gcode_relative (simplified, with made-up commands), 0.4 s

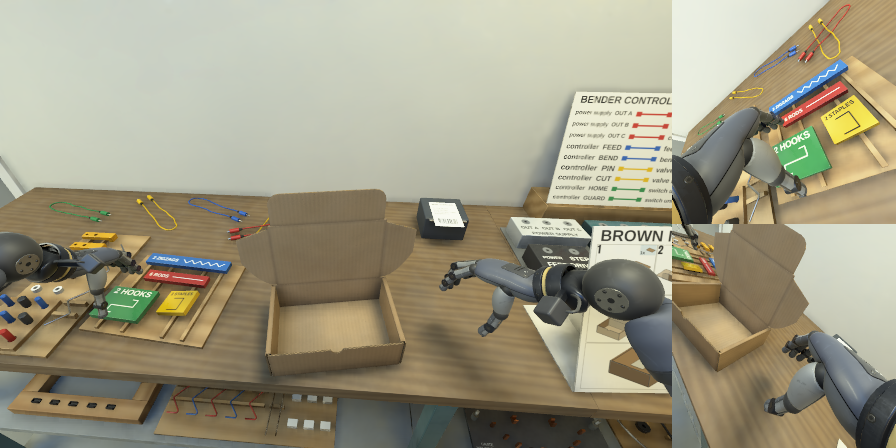R 480 -236 1007, 9 28 -96, 87 45 21, 80, tips 15 -1 124, 21 94 126, 4 94 125, -12 94 121, -28 94 107. L 572 453 952, 1 0 -100, -100 7 -1, 96, tips 15 11 123, 21 -104 125, 4 -105 125, -12 -105 122, -28 -103 103. Base. Camera 137 -1 1457, 79 -1 -61, -1 -100 0

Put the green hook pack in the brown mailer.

T1 G91 G1 X0.0 Y0.0 Z0.0 A0.0 B0.0 C0.0 S80.4
T2 G91 G1 X0.1 Y0.8 Z-38.4 A0.0 B0.5 C-0.6 S95.8
